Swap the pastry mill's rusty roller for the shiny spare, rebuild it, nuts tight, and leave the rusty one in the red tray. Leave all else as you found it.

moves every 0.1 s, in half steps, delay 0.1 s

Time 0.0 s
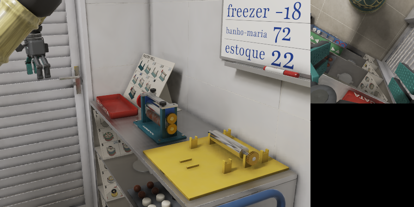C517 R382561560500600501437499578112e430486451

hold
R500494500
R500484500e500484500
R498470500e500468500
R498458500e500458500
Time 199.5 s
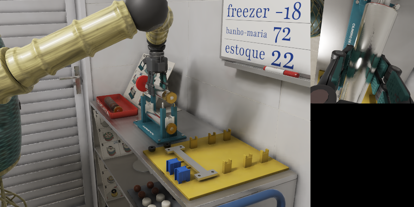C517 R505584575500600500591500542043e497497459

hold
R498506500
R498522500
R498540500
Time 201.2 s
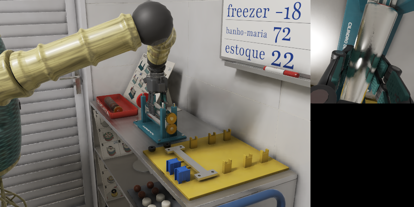C517 R505606575500600500591500541049e500507463

R498502500
R498492500
R500474500
R500450500500500500482
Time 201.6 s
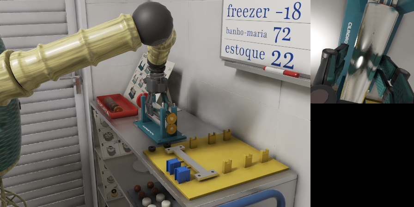C517 R505605575500600500591500541062e500506462

R498430500
R498424496
R500436488500502500500
R502456474498510500500
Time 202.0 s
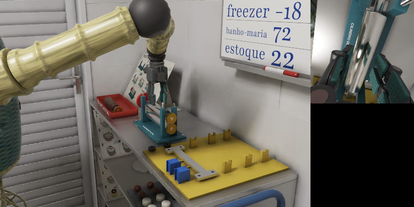C517 R505590574500600501591500541044e498499458

R507466458498522500500
R507476442500530500500
R507480430500534500500
R507486424500536500500
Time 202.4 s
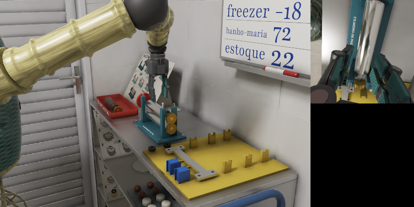C517 R506584564500600500597500525044e496495447

R509494422500536500500
R507500424498536500500
R507506422498536502500
R509512422500536500500e491510426
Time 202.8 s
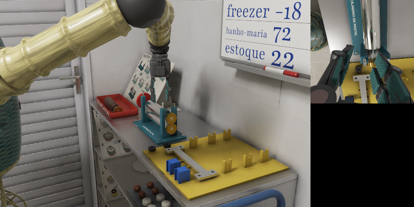C517 R508583547500600500600500497044e493493430

R509520420500536500500
R507524422498536500500
R507526424498536500500
R507526426498536500500
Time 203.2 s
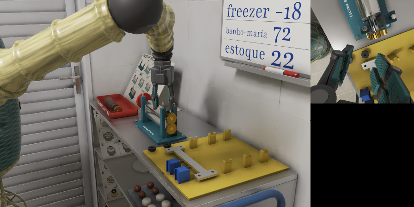C517 R510588529500600500595500470044e491496414

R507528422500536500500
R509528420500536500500
R509528422498536500500
R507526424498536500500
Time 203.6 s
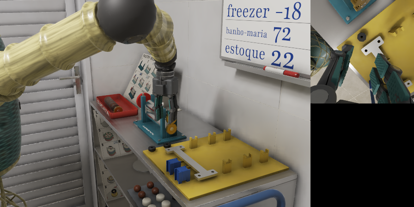C517 R512594512500600501583500445044e487500399

R507526424500536500500
R507528422500536500500
R507528422498536500500e475538434
R509528424498536500500
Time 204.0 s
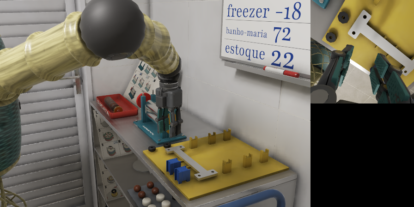C517 R514599497500600501568501427044e483505387

R507526426498534500500
R505520436498528500500
R503516454500522500500
R502508476500514500500
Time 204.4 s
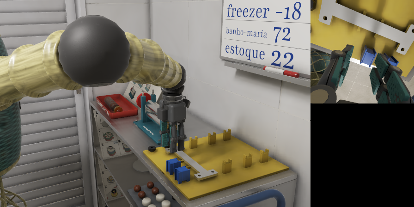C517 R516606480500600500545500411044e475515371

R502502492
R500500500
hold
hold
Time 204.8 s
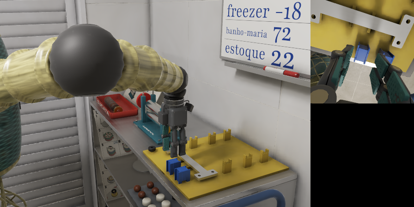C517 R516607478500600500542501409044e475516370

hold
hold
R500498504
hold
hold
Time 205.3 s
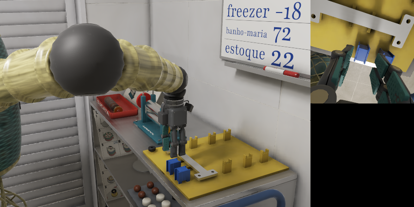C517 R516607478500600500542500409044e475516371

hold
R498514502
R498528502
R498542502
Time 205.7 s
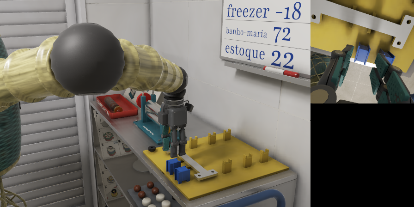C517 R516609478500600500542500409044e476516371

R500548502
R498540500
R498524500
R498510500
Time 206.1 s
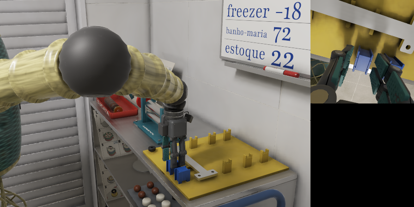C517 R516618478500600500542500409044e478518373

hold
R500498502
R500500502500498500474
hold
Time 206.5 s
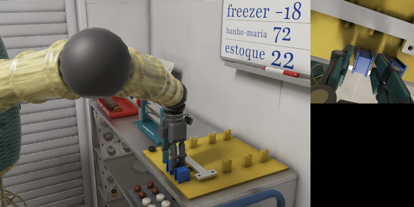C517 R516619478500600500542500409044e478518373

hold
hold
hold
hold
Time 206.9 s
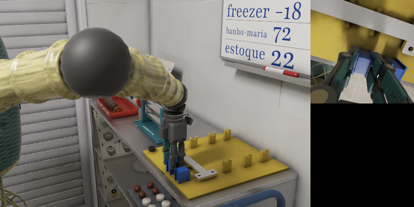C517 R516619478500600500543500410028e478518373

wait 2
R498484502
R498472502
R498466500
R498470500
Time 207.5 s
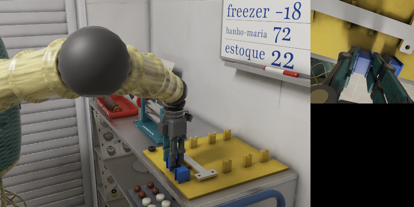C517 R516614478500600500543500410028e477517372

R500480500
hold
hold
hold
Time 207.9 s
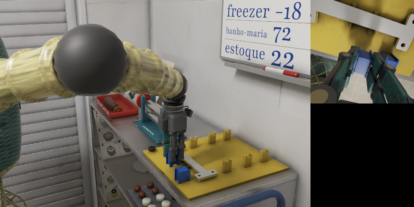C517 R516612478500600500543500410028e476516372

R496490518
R493478538
R489462564
R485450582e529456567
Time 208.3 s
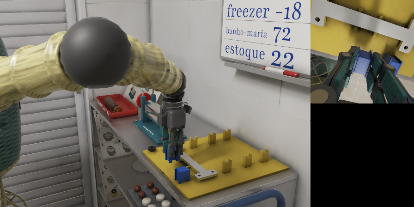C517 R515607486500600500543500409028e479511378

R482442592e529452573
R480442594500502500500
R482442594
R482444594
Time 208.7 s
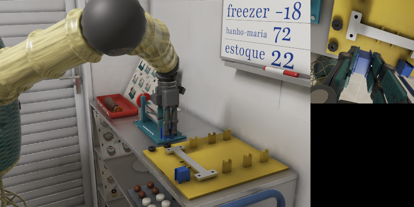C517 R511595505500600499542499409028e485499395

R482442594
R482442594
R484444594
R482448594
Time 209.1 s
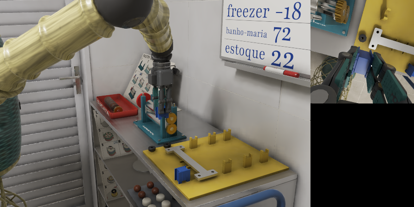C517 R508582526500600499542500409028e487489414

R482454598
R482462602e508476590
R480470604e508484592
R480476606
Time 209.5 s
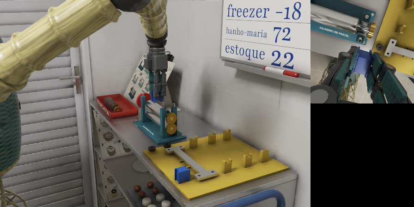C517 R504574548500600499542500409028e489483434

R480484608
R480490608
R480492608
R480492608
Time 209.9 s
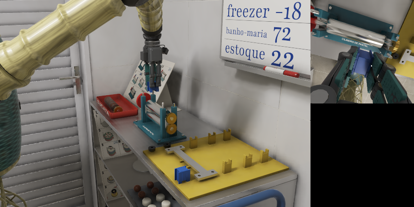C517 R499571571499600499542499409028e488481457

R482490608
R482494606
R482508592
R487524570
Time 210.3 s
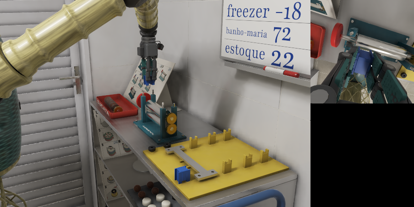C517 R496570592499600499542500409028e486482474

R493546540
R500562514
R502558500
R500538498
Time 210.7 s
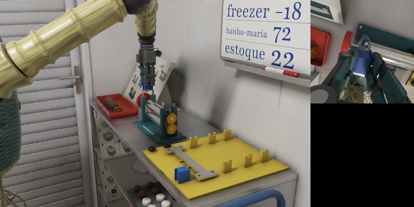C517 R494582599500600500542500409028e487488486

R498518498
hold
hold
hold
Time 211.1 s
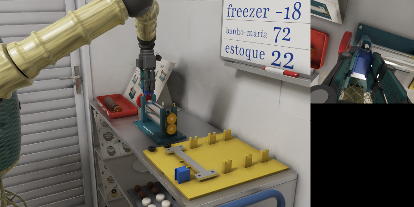C517 R494584599500600500542500409028e487489486

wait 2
R500500500
R500502500
R500508500
R500510500
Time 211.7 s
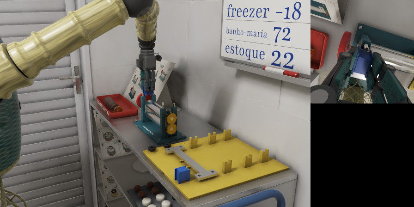C517 R494585599500600500542500409028e488489486

R500506500
hold
hold
R498512500
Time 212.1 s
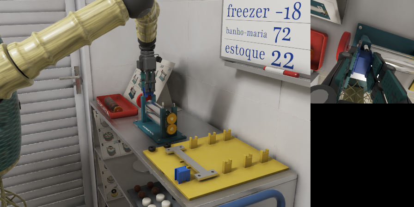C517 R494586599500600500542500409028e488490486

R498524500
R500534500
R500538500
R498530500
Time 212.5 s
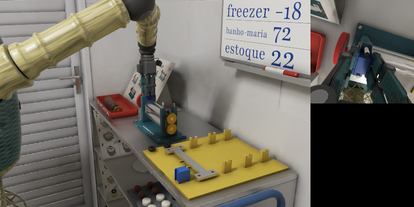C517 R494593599500600500542500409028e489493488

R498518500
R498508500
hold
hold
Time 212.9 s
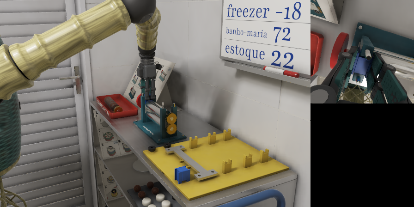C517 R494595599500600500542500409028e489493488

R500504500500500500516
hold
hold
hold
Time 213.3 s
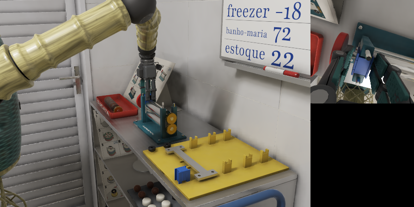C517 R494596599500600500542500409044e489494488

R500494500
R500478500
R500460498
R502442488
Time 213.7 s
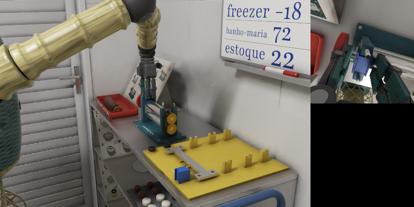C517 R494593599500600500542500409044e489493488

R505436472
R511452440
R518478410
R522494394
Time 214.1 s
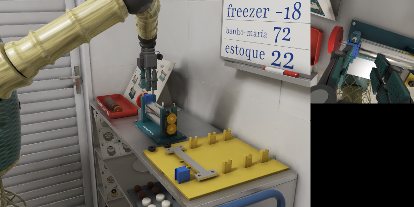C517 R497581587500600500542500409044e489486473

R524498390
R522500390
R520500390
R522498388
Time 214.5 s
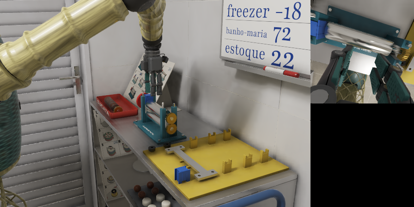C517 R502581563500600501542501409044e491484450

R524500388
R524504390
R522510392
R522516392498502500500e490524398
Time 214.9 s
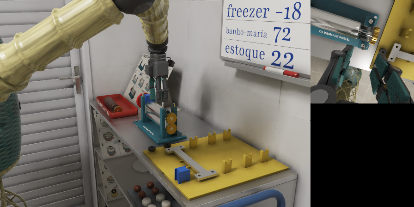C517 R507582539500600501542501409044e489486426

R520522394e490532400
R522528394
R522532394
R520536396
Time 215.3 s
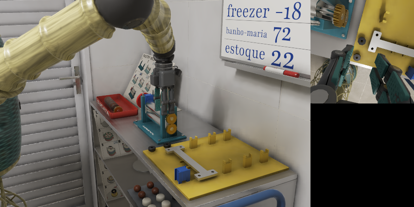C517 R512588516500600501541501409044e486494404

R520536396
R520536398
R522536398
R520536398e468558415
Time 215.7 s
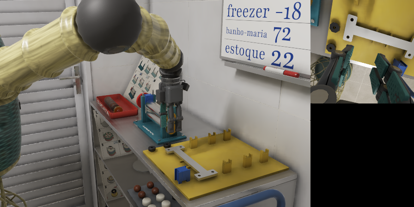C517 R517596493500600501541501409044e480504384

R520536398e464564413
R520534398
R520534402
R515526424
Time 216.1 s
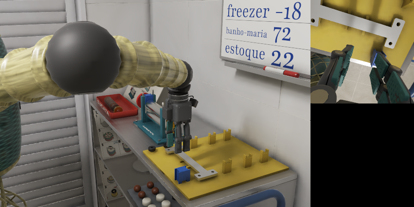C517 R520603473500600501541501409044e474515369

R511516450
R506506478
hold
hold
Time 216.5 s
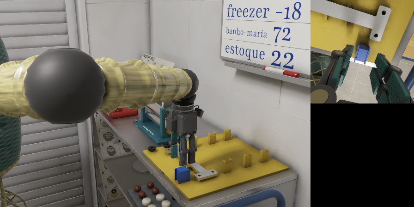C517 R522607464500600501541501409044e468523360

hold
R500500500
hold
R500500500
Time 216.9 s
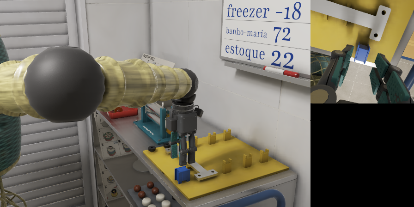C517 R523607464500600500541500409044e468523360

hold
hold
R500512502
R500528504
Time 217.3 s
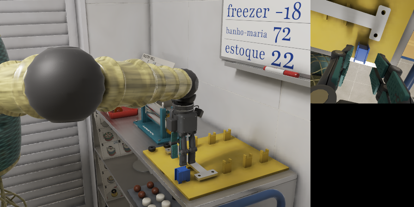C517 R523608464500600500541500409044e468523361

R498542504500498500500
R498546502
R498538500
R498524500
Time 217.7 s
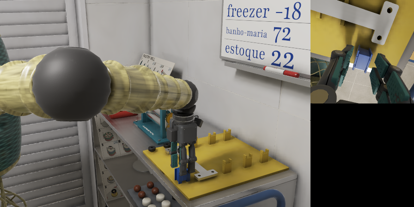C517 R523617464500600500542500409044e470524362

hold
R498502502
R500500502500500500474
R500500500
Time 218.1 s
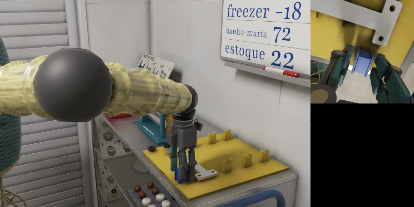C517 R523619464500600500542500409039e471524363

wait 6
R498498502
hold
R498498502
hold
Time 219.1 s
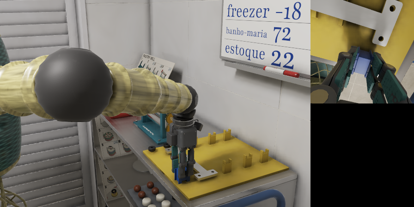C517 R522619464500600500542500409028e471524363

hold
R498486502
R498472502
R498466502
R500468500
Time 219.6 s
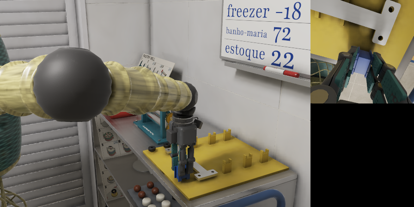C517 R522615464500600500542500409028e470523362

R500480500
hold
R500498502
hold
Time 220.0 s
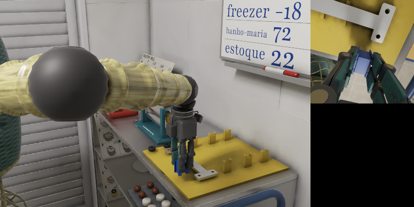C517 R522612464500600500542500409028e469523362

R498496504
R498490518
R497482538
R495468566
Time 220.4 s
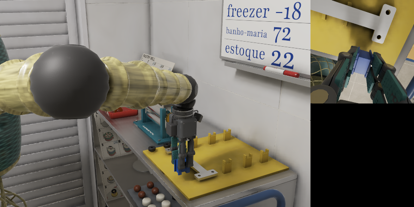C517 R522610467500600500542500409028e471520365

R492456590
R490450598e541442579
R492448600e537448579
R492450600
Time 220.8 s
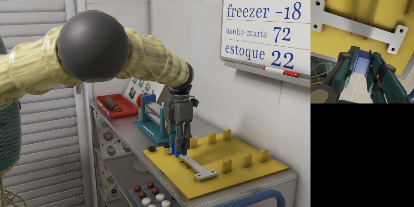C517 R521601486500600499542499409028e480507382

R494450600
R492450600
R492450602
R492452600
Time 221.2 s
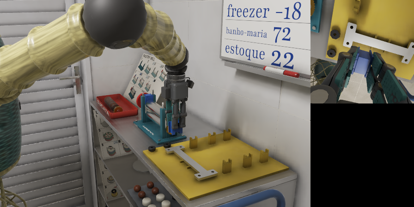C517 R519590507500600500542500409028e486496401

R492450598
R492450598
R492450600
R492452600
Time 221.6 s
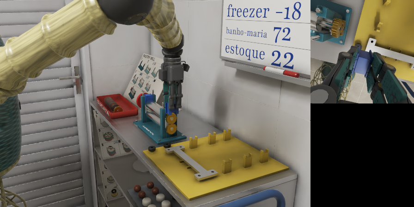C517 R518579529500600500542500409028e488487421

R492456596
R495474580e507490570
R495498560e509502554
R497534534
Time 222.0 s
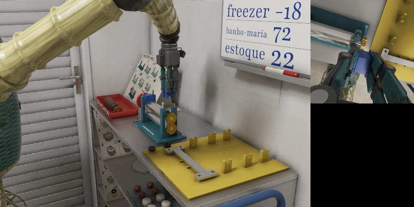C517 R516572547500600500542500409028e489484435

R500558512
R500556502
R500536500
R498516500
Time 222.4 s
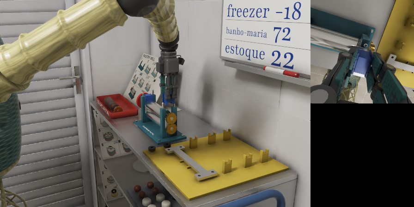C517 R516582552500600500542500409028e492488441

hold
R498500500
hold
hold
